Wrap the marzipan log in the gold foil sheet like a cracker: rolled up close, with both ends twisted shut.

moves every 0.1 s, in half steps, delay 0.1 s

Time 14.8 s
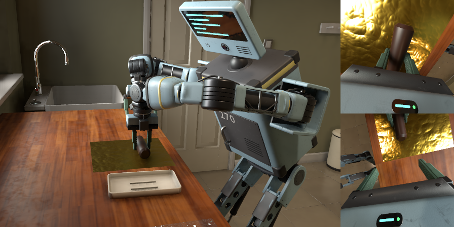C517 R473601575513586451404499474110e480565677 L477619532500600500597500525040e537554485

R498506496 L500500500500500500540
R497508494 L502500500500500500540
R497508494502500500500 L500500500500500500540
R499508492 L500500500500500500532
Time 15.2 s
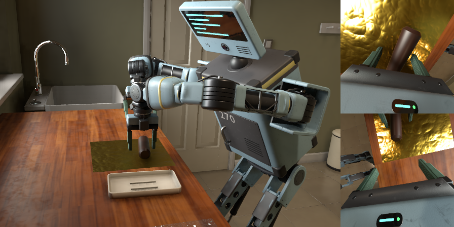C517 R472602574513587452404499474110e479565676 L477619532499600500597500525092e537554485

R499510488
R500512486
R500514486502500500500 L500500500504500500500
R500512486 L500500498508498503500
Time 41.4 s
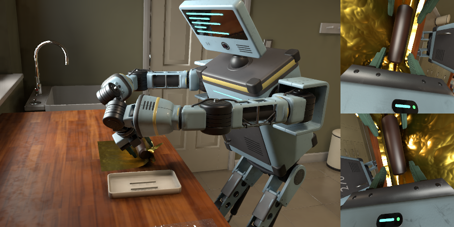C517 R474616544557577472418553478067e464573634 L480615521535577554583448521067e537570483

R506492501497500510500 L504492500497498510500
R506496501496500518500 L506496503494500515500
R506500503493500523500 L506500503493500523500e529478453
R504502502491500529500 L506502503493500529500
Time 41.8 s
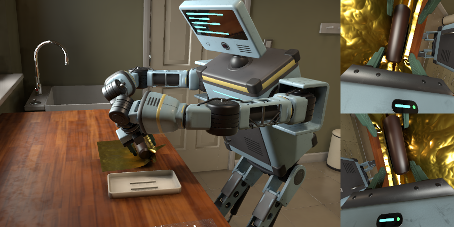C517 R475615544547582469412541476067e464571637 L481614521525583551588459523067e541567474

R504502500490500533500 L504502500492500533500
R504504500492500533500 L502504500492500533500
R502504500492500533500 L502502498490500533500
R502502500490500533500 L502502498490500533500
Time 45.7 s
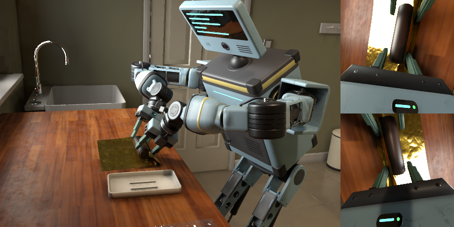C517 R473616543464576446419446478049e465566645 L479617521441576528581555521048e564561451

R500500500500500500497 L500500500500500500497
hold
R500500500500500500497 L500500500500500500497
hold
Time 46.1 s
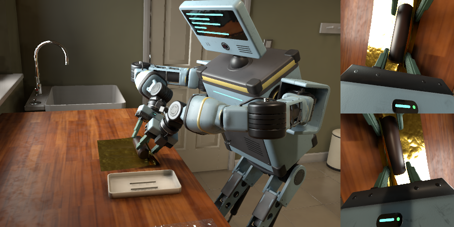C517 R473616543464576446419446478044e465566645 L479616521441576528581555521044e564561451

R500500500500500500497
hold
hold
L500500500500500500497
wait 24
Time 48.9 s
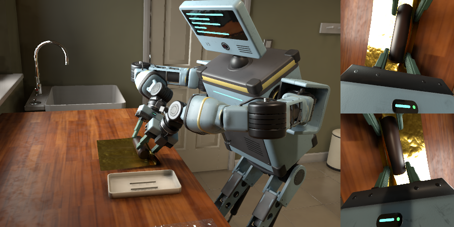C517 R473616543463576446419445478044e465566645 L480616521441576529581555521044e564561451

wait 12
R500502500
hold
hold
hold
hold
hold
R500502498500500498500 L498502500500500498500
R500502498503500492500 L500502500503500492500
R500502498504500484500 L500502500503500486500
R500502498506500481500 L498500500504500480500
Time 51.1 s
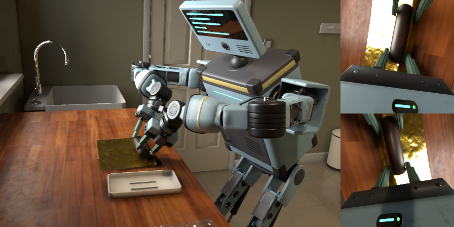C517 R473616543468578447416450478044e465566645 L480616521445578530584550522044e563560451

R502502500507500477500 L500500502507500477500
R502502502507500473500 L500500502507500475500
R502500502507500471500 L500498502509500471500
R500498500509500469500 L498498500509500469500
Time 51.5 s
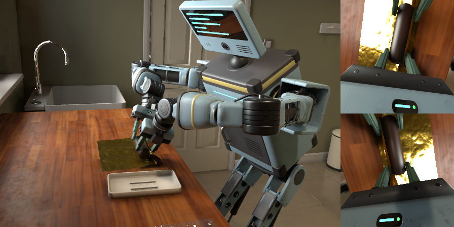C517 R474616544484586452408469476043e465565646 L480617521462586534592531524044e559560454

R500498500510500467500 L498498500509498469500
R500498500508498467500 L498500500508498467500
R500498500508498465500e499500490 L500498500510500465500e469502529
R502500498510500465500 L502498500510500465500
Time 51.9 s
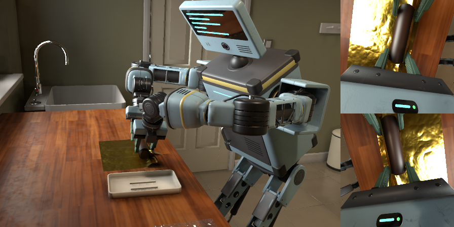C517 R474616544507590458404495474044e465565644 L480616521485590541597504526044e553561460

R502502498510500465500 L502500498510500467500
R502502500510500463500 L502502498510500465500
R500500500510500465500 L500500500508500467500
R502500500508500467500 L500500500508500467500
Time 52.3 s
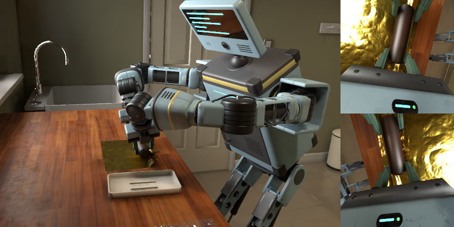C517 R474616543532588465406524475044e464568640 L480616521509588547594477525044e546564467

R502500500507500469500 L500500500507500469500
R502500502507500471500 L498498500507500471500
R502500502507500473500 L500498500507500473500
R500500500507500477500 L502500500507500477500
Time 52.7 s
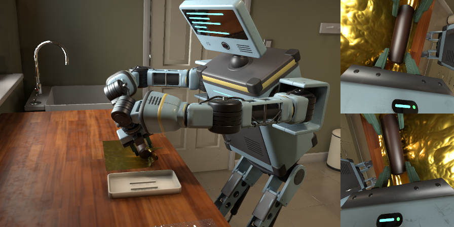C517 R474616544551580469414546477044e464572636 L480616521529580552586454522044e539567478

R500500500506500481500 L502500500506500481500
R500500500504500484500 L500502500504500484500
R500500500503500488500 L500500500503500488500
L500500500
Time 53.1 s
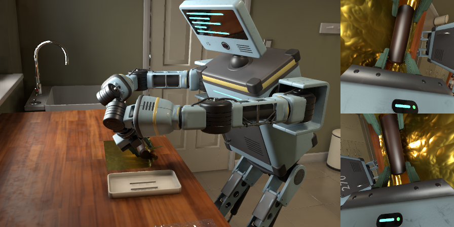C517 R474616544561574472421557479044e464574633 L480616521539574555580443521044e535570486

hold
hold
hold
hold
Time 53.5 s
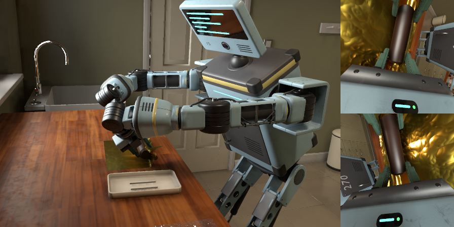C517 R474616544561574472421557479044e464574633 L480616521539574555580443521044e535570486

hold
hold
hold
hold
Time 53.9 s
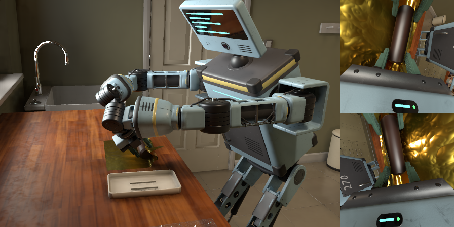C517 R474616544561574472421557479044e464574633 L480616521539574555580443521044e535570486

hold
hold
hold
hold
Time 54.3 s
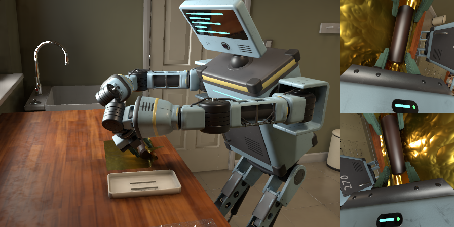C517 R474616544561574472421557479044e464574633 L480616521539574555580443521044e535570486

hold
hold
hold
hold
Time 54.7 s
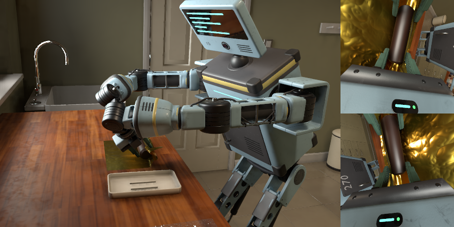C517 R474616544561574472421557479044e464574633 L480616521539574555580443521044e535570486

hold
hold
hold
hold
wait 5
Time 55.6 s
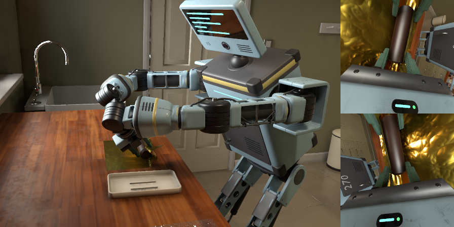C517 R474616544561574472421557479044e464574633 L480616521539574555580443521044e535570486

hold
hold
hold
hold
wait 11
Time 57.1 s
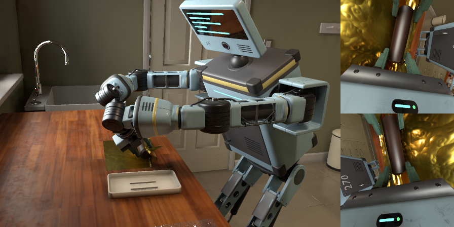C517 R474616544561574472421558479044e464574633 L480616521539574555580443521044e535570486

hold
hold
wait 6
L496500500498500502512
L492496499
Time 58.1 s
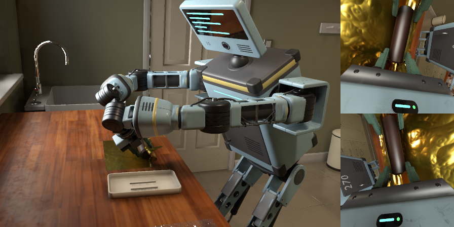C517 R474616544561574472421558479043e464574633 L480616521539574555580443521049e535570486

L490492499500500502500
L492490497
L492488497500500502500
L492488497500500504500
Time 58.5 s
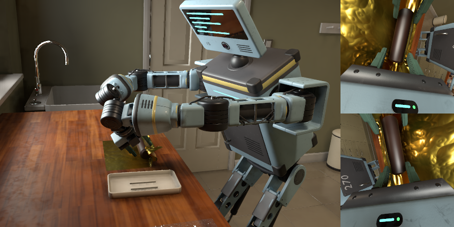C517 R474616544561574472421558479043e464574633 L478614520538575554580444521056e534569489

L494486499500500504500
L496486500497500506500
L496488502494500515500
L498488500493500525500
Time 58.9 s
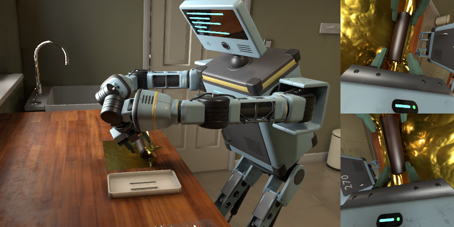C517 R474616544561574472421558479043e464574633 L477611520533579552584450522056e536566485

L502484498493500529500
L506482501493500531500
L510484503493498531500
L512488503493498531500e544470444
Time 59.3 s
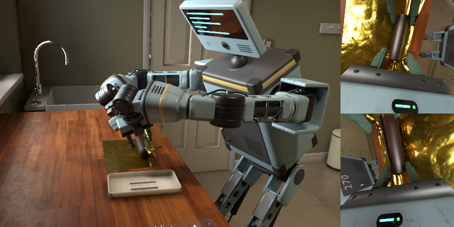C517 R474616544561574472421558479043e464574633 L479607521513587547593473525056e544560471

L512492501493500531500
L514494503492500533500
L514498503490500535500
L512500501490500535500
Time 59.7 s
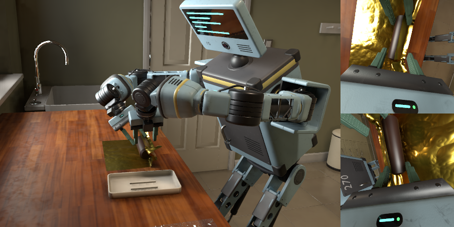C517 R474616544561574472421558479043e464574633 L481606521489590541597500526056e554555460

L514504501490500533500
L516504504490500533500
L515502506492500533500
L515504506493500531500
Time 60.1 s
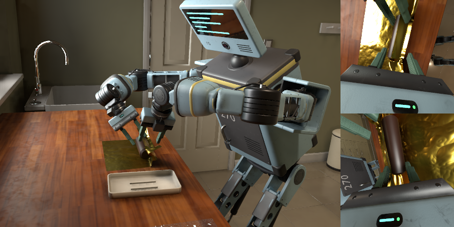C517 R474616544561574472421558479044e464574633 L485607522466587535593526525056e562552454

L516506504493500527500e528486483
L516508504493500525500
L516508502493500523500
L514508503494502521500
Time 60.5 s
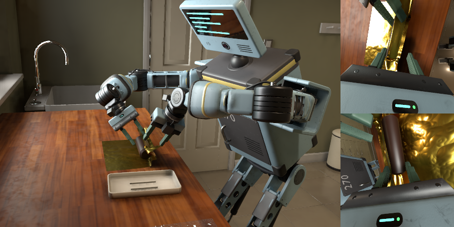C517 R474616544561574472421558479044e464574633 L488608523449580530586546523056e567551451

L512506503494500517500
L508504503497500514500
hold
hold
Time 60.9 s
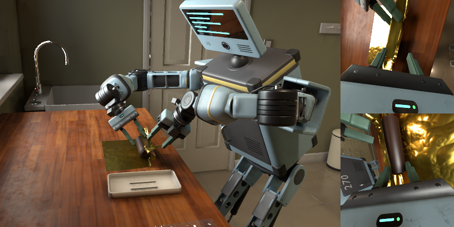C517 R474616544561574472421558479044e464574633 L490609524441576529581555521056e569552449

hold
hold
hold
hold
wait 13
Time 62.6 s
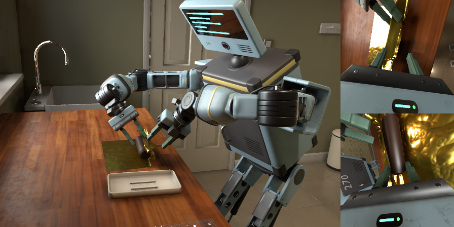C517 R474616544561574472421558479044e464574633 L490609523441576529581555521056e569552449

hold
hold
hold
hold
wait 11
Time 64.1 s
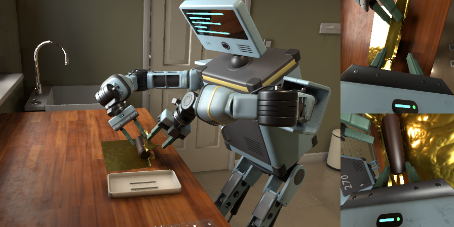C517 R474616544561574472421557479044e464574633 L490609523441576529581555521056e569552449

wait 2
R496500498500500502512
R492498497
R490492497500500502500
R492488497
R494488497500500504500
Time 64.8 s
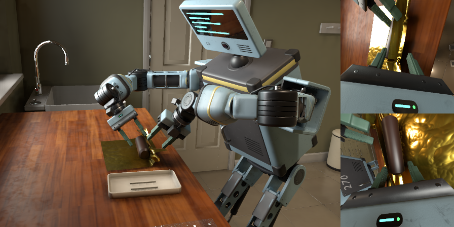C517 R473615543560575472420557479056e463573632 L490609523441576529581555521056e569552449

R494488497
R494486499498500504500
R496486500497500506500e500482504
R498486502496500516500
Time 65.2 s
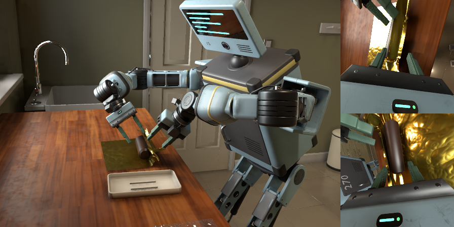C517 R471612543558576471419554478056e463570632 L490609523441576529581555521056e569552449

R500486502493500525500
R502486504493500529500
R504484504493500531500
R508484505491500531500
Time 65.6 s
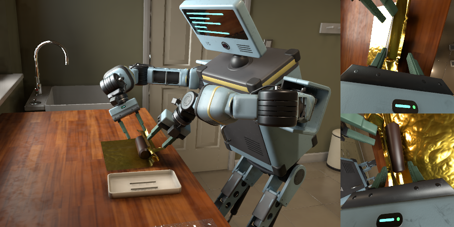C517 R472609543543584468410537476056e464565637 L490609523441576529581555521056e569552449

R512486505491500531500
R512490505490500533500
R512496505490500533500
R512498505490500533500
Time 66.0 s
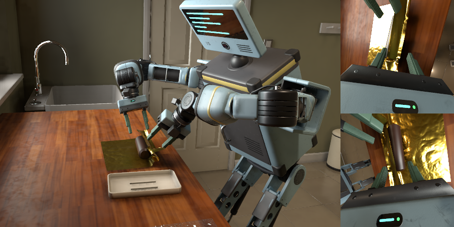C517 R474606544521590461404511474056e465562643 L490609523441576529581555521056e569552449

R513502505492500535500
R516504504492500535500
R516504504490500533500e505486511
R515502506490500533500
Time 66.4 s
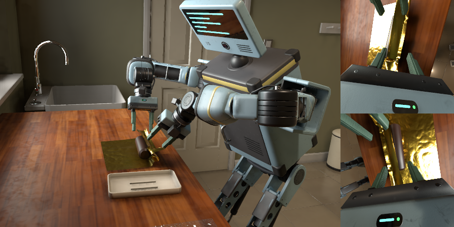C517 R477607545497589455405484474056e466559647 L490609523441576529581555521056e569552449

R515502508493500531500
R517506506493500527500
R518506504493500525500
R516506504493500523500
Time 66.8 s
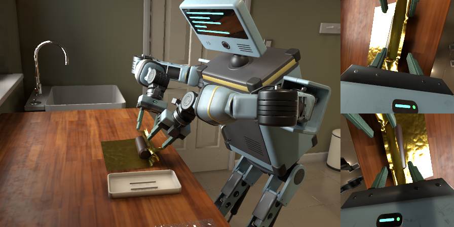C517 R480607547477583450411461476056e466559647 L490609523441576529581555521056e569552449

R514506503494500521500
R512508503496500518500
R508506503497500514500
R504504502
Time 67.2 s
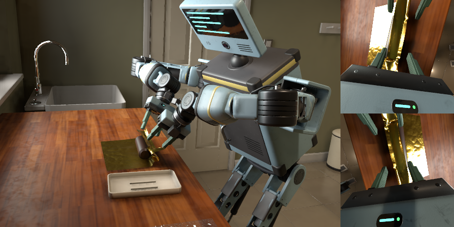C517 R483609547465577447418447478056e466560645 L490609523441576529581555521056e569552449

R502502500500500502500e500494496
hold
R500500500
R500502502500500500497 L502504500500500500497
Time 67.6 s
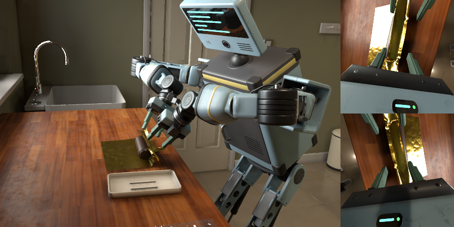C517 R484609547463576446419445478056e466560644 L490609523441576529581555521056e569552449

R500500500 L500502500
R502504498500500500497 L500504500500500502497
R502506498 L500508500
R500506500500500502497 L498510500500500502497
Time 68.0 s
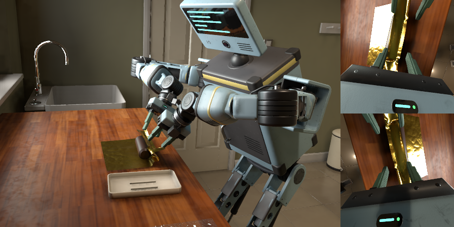C517 R484610547463576446419445478050e466560644 L490610524440575529580556521050e569553449

R500506500 L498510500500500502500
R500508498500500502497 L500510500500500504497
R498508498 L502510498
R498508498500500502497 L500510498498500502497
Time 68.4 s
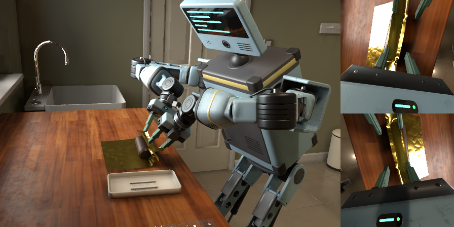C517 R484611547462575446420444478044e465561643 L490612523439574528579557521044e569555448

R496508500 L498508500
R496508500500500502497 L496508502500500500497
R496506500 L494506499
R496506498500500500497 L494506497500500500497
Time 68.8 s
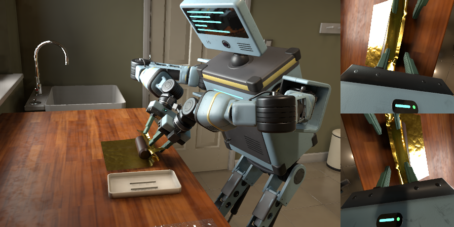C517 R483613547461574446421443479038e465562643 L489614523439574528579558521038e568556449

R494504497 L494504499
R496504498500500502497 L496502500500500500497
L498500500
hold
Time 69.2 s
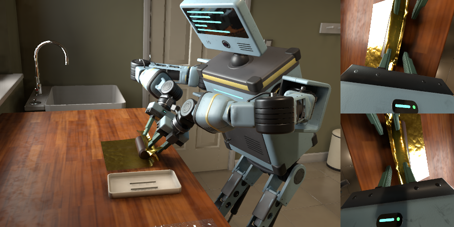C517 R482614546461574446421442479032e465563643 L488615523439574528579558521032e568557449

hold
R496502500500500500496 L496500500500500500496
R494502499 L494500499
R494502499500500500496 L496500500500500500496
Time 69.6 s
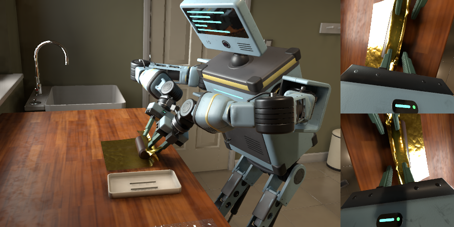C517 R482614546460574446421442479028e465563643 L488615523439574528579558521028e568557449

hold
R500502500500500500496 L500500500500500500496
hold
R500502500500500498496 L500500500500500500496
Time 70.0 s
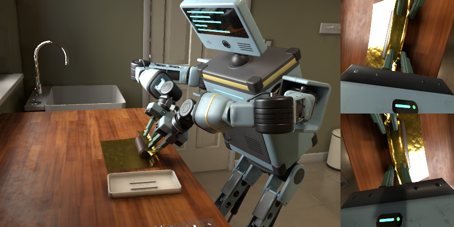C517 R481614546460574445421442479020e465563643 L488615523439574528579558521020e568557449

hold
R498500500500500500496 L500500500500500500496
hold
R500500500500500500497 L500500500500500500497
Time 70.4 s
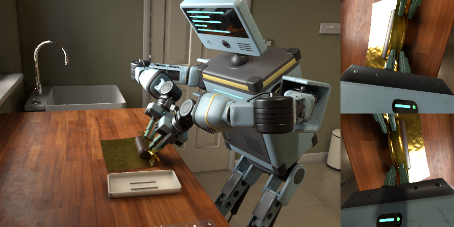C517 R481614546461574446421442479012e465563643 L488615523439574528579558521012e568557449

hold
R500500500500500500497 L500500500500500500497
hold
R500500500500500500497 L500500500500500500497
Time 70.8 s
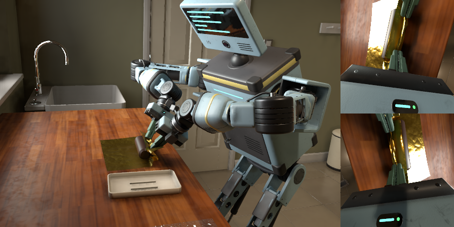C517 R481614546461574446421442479002e465563643 L488615523439574528579558521002e568557449

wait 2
R500500500500500500505 L500500500500500500505
hold
R500498498500500498500
R502496498500500496500 L502496500500500498500
R504492500500500496500 L502494500503500494500
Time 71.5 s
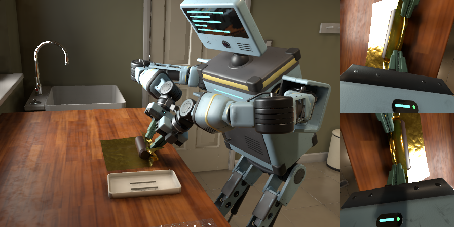C517 R482614546462575446420443478001e465563643 L488615523439574528579558521001e568556449

R504490502500500496500 L502492500503500494500
R504490504503500494500 L504490502501500494500
R504492502503500492500 L504488502501500492500
R504490502503500490500 L504488500503500490500e500478504
